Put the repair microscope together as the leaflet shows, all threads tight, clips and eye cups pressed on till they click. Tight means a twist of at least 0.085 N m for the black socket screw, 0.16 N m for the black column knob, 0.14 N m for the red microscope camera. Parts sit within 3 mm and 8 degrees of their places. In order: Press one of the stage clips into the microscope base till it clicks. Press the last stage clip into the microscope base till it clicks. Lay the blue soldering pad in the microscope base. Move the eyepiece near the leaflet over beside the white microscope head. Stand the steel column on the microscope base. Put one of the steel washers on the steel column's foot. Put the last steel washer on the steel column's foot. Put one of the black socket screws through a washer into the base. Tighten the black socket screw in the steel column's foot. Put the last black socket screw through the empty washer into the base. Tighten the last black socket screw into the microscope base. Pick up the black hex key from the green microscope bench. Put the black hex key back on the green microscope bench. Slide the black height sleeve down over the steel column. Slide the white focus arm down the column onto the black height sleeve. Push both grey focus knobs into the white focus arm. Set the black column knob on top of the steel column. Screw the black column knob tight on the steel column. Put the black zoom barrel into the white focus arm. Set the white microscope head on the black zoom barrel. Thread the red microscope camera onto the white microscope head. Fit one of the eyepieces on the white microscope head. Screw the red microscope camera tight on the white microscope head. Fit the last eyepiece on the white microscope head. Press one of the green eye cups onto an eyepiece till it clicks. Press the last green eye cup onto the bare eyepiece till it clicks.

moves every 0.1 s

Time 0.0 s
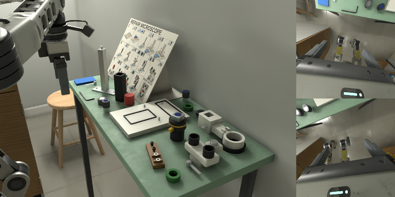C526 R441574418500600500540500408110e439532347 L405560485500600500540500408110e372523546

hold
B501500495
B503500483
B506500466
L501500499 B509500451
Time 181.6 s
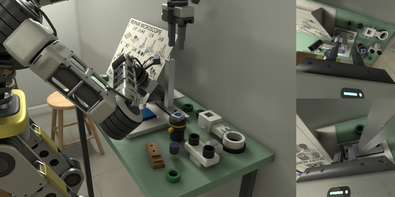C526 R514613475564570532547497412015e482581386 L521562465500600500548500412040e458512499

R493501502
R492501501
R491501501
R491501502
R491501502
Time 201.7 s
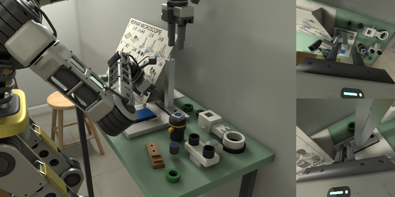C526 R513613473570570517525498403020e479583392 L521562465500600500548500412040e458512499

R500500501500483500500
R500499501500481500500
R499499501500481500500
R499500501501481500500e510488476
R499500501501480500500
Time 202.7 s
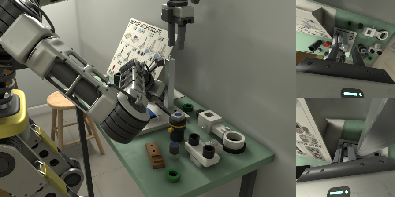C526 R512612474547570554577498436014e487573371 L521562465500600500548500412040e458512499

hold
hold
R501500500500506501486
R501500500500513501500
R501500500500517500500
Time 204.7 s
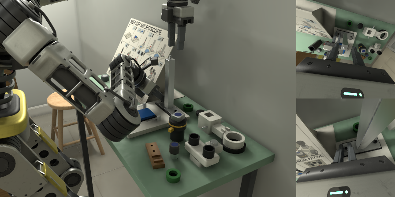C526 R513613473564570532547498412013e481582385 L521562465500600500548500412040e458512499

R500500501500481500500e510487476
R499500501500480500500
R499500501500481501500
R499500501501483501500
R500499501501485500500
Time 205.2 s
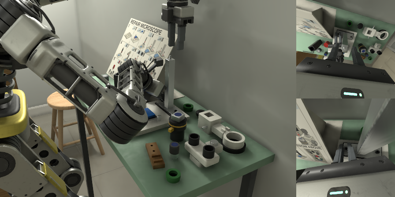C526 R512613474551570551572499430013e486575374 L521562465500600500548500412040e458512499

R500500500500491500500
hold
hold
R500500500500506500487
R500500499500513500500
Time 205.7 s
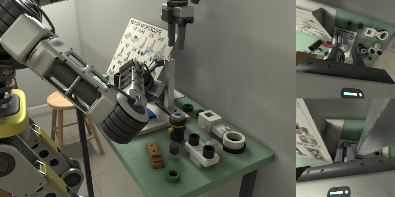C526 R512613474550570552573499432009e486574372 L521562465500600500548500412040e458512499

R500500499500517500500
R500500499500518500500
R500500499500519500500e494510522
R500500499500520500500
R500500499500519500500
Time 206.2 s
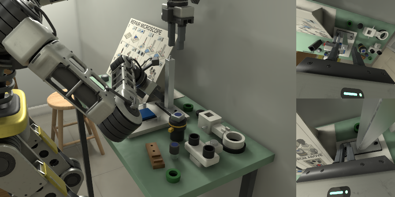C526 R513613473565570531545498411009e482580383 L521562465500600500548500412040e458512499

R500500499500519500500
R500500499500517500500
R500500499500514500500
R499500500500509500500
hold
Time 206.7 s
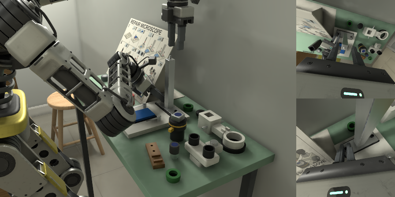C526 R513613473571569514521498402009e478584393 L521562465500600500548500412040e458512499

hold
R499500501500493501515
R499500501500487501505e508494483
R499500501500483500500e510492478
R499500501500481500500
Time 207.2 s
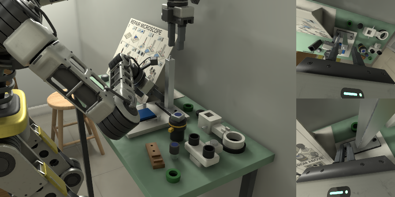C526 R513613473566570528540498408014e481582388 L521562465500600500548500412040e458512499

R499500501500481500500
R500499501500481500500
R500499501500481500500
R500500501500481500500
R499500501500482500500
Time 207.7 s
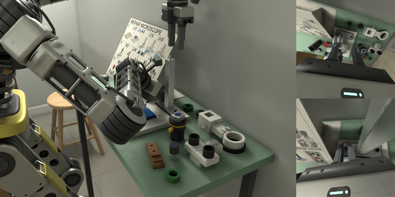C526 R512613474554570547567498426014e485577376 L521562465500600500548500412040e458512499

R499500500500485500500
R500500500500492500500
hold
hold
R500500500500506500486
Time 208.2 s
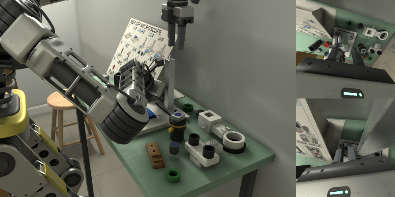C526 R512613474547570554576498435013e486574372 L521562465500600500548500412040e458512499

R501500499500512500500e497507511
R501500500500516500500e496509515
R501500499500519500500
R501500499501520500500
R500500499501520500500
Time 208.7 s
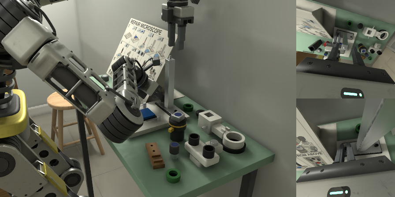C526 R513613473562569536551498414009e483579381 L521562465500600500548500412040e458512499

R500500499500519500500
R500500499500518501500
R500500499501517501500
R500500499500515500500
R500500500500508500500e499501511
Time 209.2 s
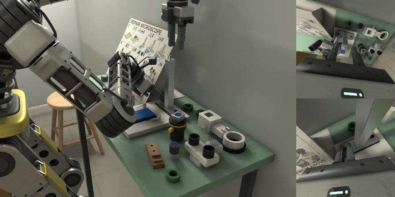C526 R513613473570570515522498402009e478584393 L521562465500600500548500412040e458512499

Re502498503
R500500500500500500500
hold
R500500500500499500514
R500500501500494500505
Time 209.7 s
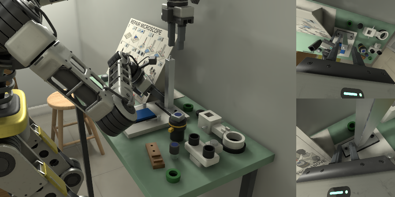C526 R513613473570570515522498403023e479584393 L521562465500600500548500412040e458512499

R500500501500488500500
R499500501500484500500
R500500500500482500500
R500500501500480500500
R499500502500480500500
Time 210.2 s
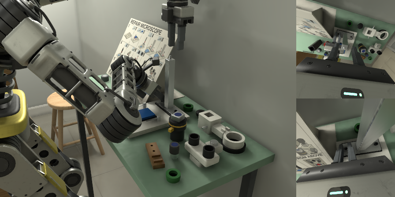C526 R513613473561570537553498415014e482580382 L521562465500600500548500412040e458512499

R499500501500481500500e510486478
R499500501501481500500
R499500501501482500500
R500499500500485500500
R500499500500492500500
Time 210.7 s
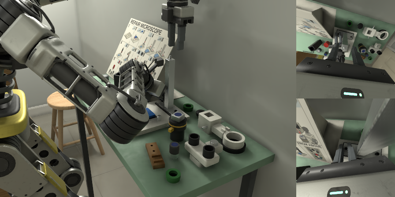C526 R512612474547569554577498436014e486574372 L521562465500600500548500412040e458512499

hold
hold
hold
R501501500500506500486
R501501499500512500500
R501500499499516501500
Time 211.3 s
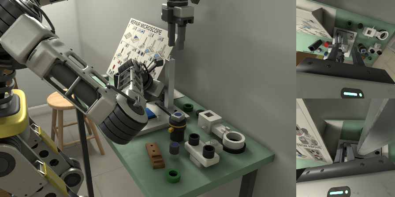C526 R512613474550569552573499432009e485575374 L521562465500600500548500412040e458512499

R501500499499519501500
R501500499500520500500
R500500499500519500500
R500500499500519500500e494508522
R500500499500519500500
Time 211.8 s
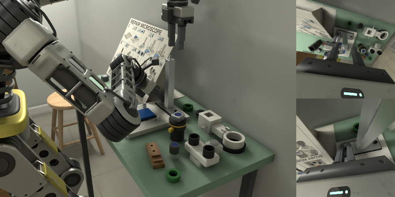C526 R513613473566570528541498409009e481582386 L521562465500600500548500412040e458512499

R500500499500517500500
R500500499500514500500
R499500500500508500500
R499500500
hold
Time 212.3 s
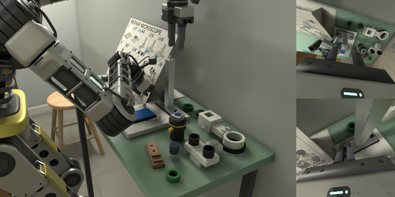C526 R513613473570570514521498402009e478584394 L521562465500600500548500412040e458512499

hold
R499500501500494500514
R499500501500487500505
R499500501500483500500
R500500501500482500500
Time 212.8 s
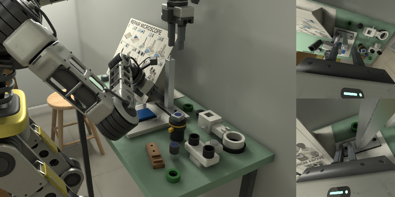C526 R513613473566570527540498408014e480583388 L521562465500600500548500412040e458512499

R500500501500481500500e510489475
R500500501501480500500e511487475
R500500501500480500500
R499500501500481500500
R499499501500483501500
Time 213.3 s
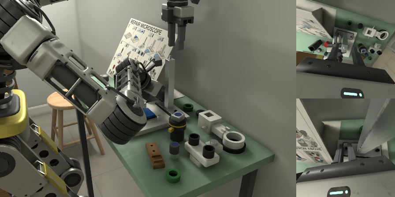C526 R512613474552570549570498428014e485576375 L521562465500600500548500412040e458512499

R500499500500486501500
R500500500500491500500
hold
hold
hold
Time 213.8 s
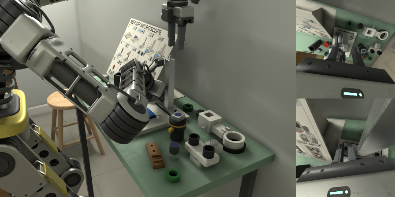C526 R512613474546570555577498437014e486573372 L521562465500600500548500412040e458512499

R501500500500506500486
R501500500500513500500
R501500499500517500500
R501500499500519500500
R501500499500519500500e493510521
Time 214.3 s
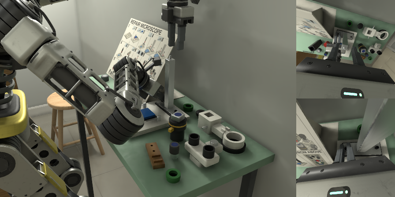C526 R513613473559570540557498418009e483579378 L521562465500600500548500412040e458512499

R501500500500519500500e494509522
R501500500500519500500e493509523
R500500499501519500500e492509523
R500500499501517500500
R500500500500514500500
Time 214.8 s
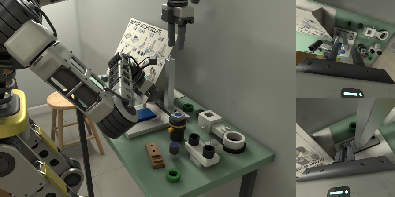C526 R513613473569570518526498404009e480583391 L521562465500600500548500412040e458512499

R500500500500508500500
hold
hold
R499500501500494500514
R499500501500488500505
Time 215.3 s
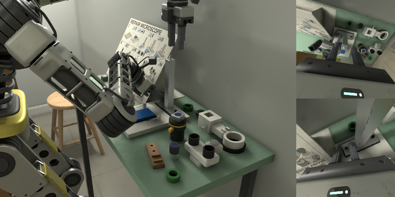C526 R513613473569570519527498404020e479584392 L521562465500600500548500412040e458512499

R500500501500483500500
R500501501500481500500
R500501501500481500500
R500500501500481500500
R499499501500480500500e510485477
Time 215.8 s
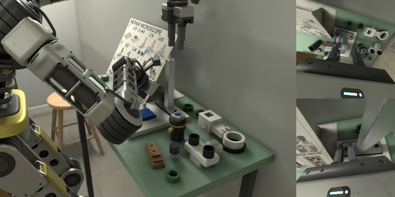C526 R513613474559570541559498419014e482580380 L521562465500600500548500412040e458512499

R499500501500481500500e510484478
R499500500500483501500
R499500500501485501500
R500499501501491500500
R500500500
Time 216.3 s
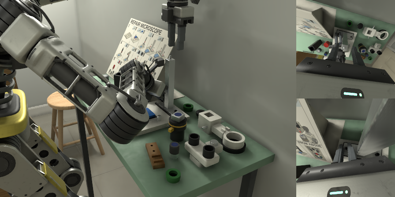C526 R512612474546569555577499436014e486573371 L521562465500600500548500412040e458512499

hold
hold
R500500500500506500486
R501500500500513500500
R500500500500517500500
R501500500500518500500
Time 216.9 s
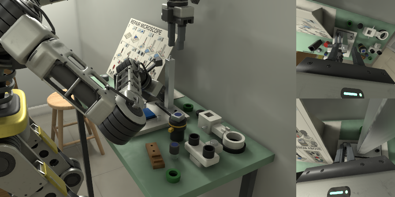C526 R512613474555570547566499425008e484577376 L521562465500600500548500412040e458512499

R501500500500519500500
R500500500500520500500e494510524
R500500500500519500500
R500500500500519500500
R500500500500517500500
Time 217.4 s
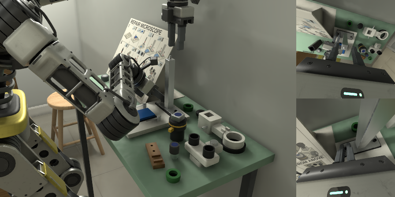C526 R513613473568570524535498406008e480583388 L521562465500600500548500412040e458512499

R500500500500514501500
R500500500501509501500
R500500500501503500500
hold
hold
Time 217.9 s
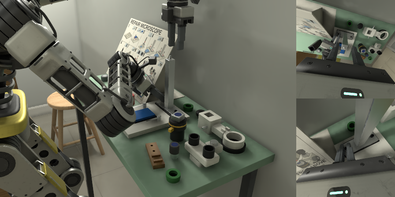C526 R513613473570570515522499402008e478584393 L521562465500600500548500412040e458512499

R500500501500494500515
R500500501500488500505
R500500501500483500500
R500500501500481500500
R500500501500481500500e511489476
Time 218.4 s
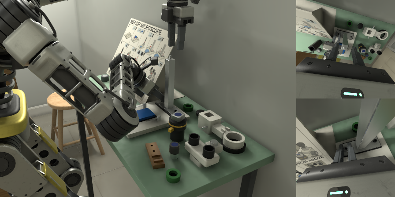C526 R513613473566570528540498408013e481582385 L521562465500600500548500412040e458512499

R499500501500481500500e511487477
R499500501500480500500
R499500501500481500500
R499500501500483500500
R500500501500485500500
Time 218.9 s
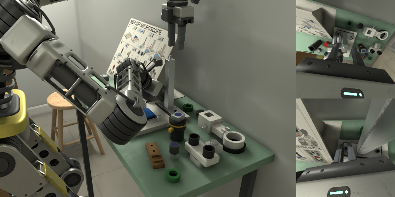C526 R512613474551570551572498430013e485575374 L521562465500600500548500412040e458512499

R500500500500491500500
hold
R500500500
hold
hold
hold
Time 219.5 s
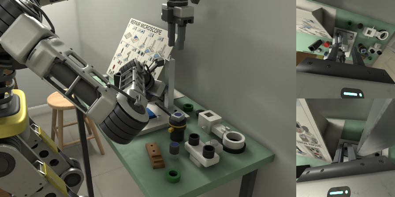C526 R512613474547570555577498436013e486574372 L521562465500600500548500412040e458512499

R500500500500506500487
R500500500500513500500
R501500499500517500500
R500500499500518500500
R500500499500519500500e494510521
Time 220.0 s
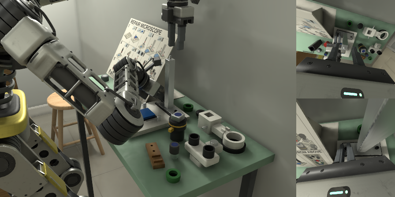C526 R513613473559570540558498418009e483579378 L521562465500600500548500412040e458512499

R500500499500520500500
R500500499500519501500
R500500499500519501500
R500500499501517500500
R500500499501514500500
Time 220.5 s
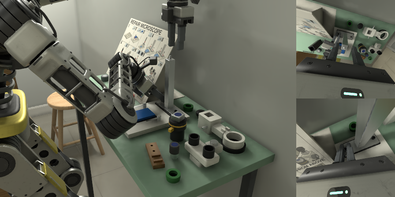C526 R513613473569570520529498404009e479584391 L521562465500600500548500412040e458512499

R499500500500508500500
R499500500500503500500
hold
hold
R499500501500494500515
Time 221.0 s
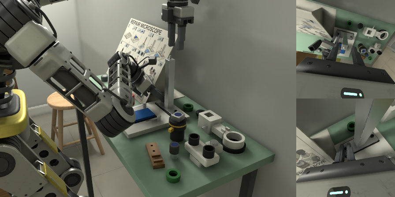C526 R513613473570570515522498403009e478584393 L521562465500600500548500412040e458512499

R499500501500487500505
R499500501500483500500
R500500501500481500500e511490476
R500500501500481500500
R500500501500481500500
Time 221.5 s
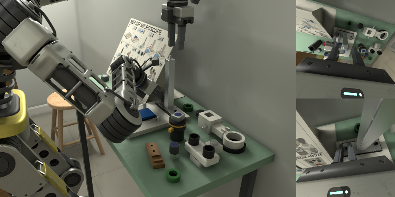C526 R513613473562570537553498415014e482581382 L521562465500600500548500412040e458512499

R499500501500480501500
R500500501500481501500
R500500501500483500500
R499500500500485500500
R499499500500491500500
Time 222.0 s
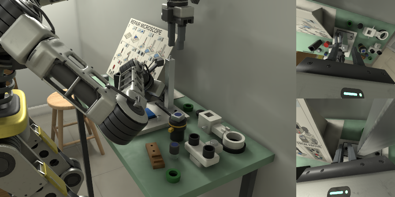C526 R512613474547570554577498436014e486574372 L521562465500600500548500412040e458512499

R500500500
hold
hold
R500500500500506500486
R500500499500513500500
R501500499500517500500e494510516
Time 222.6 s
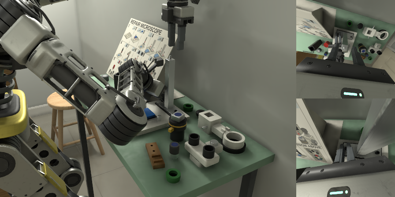C526 R512613474551570550571498430009e485576374 L521562465500600500548500412040e458512499

R501500499500518500500e494510519
R501500499500519500500e493511521
R500500499500520500500e492512523
R500500499500519500500e492510524
R500500500500518500500e492509523
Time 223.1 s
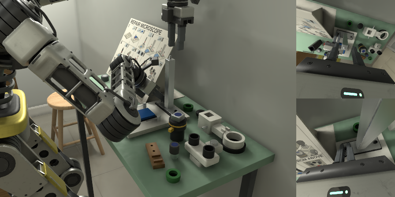C526 R513613473566570529542498409008e481582386 L521562465500600500548500412040e458512499

R500500500501517500500e492507522
R500500500501515500500
R499500500500508500500
R499500500500502500500
hold
hold
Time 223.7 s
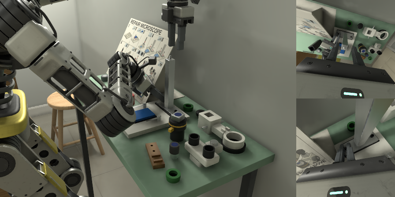C526 R513613473570570514521498402008e478584393 L521562465500600500548500412040e458512499

R499500501500494500514
R499500501500487500505
R500500501500483500500
R501500501500481501500
R501500501500481500500
